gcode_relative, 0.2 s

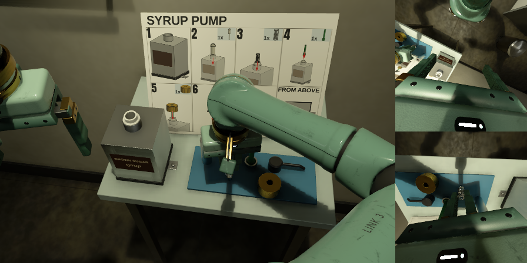R 448 -317 74, 0 0 -100, 0 100 0, 17. L 347 -39 337, 0 0 -100, 0 100 0, 110. Camera 74 -244 696, 61 -2 -79, -10 -99 -6

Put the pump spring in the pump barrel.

T1 G91 G1 X-0.6 Y0.7 Z20.6 A0.0 B0.0 C0.0 S14.3
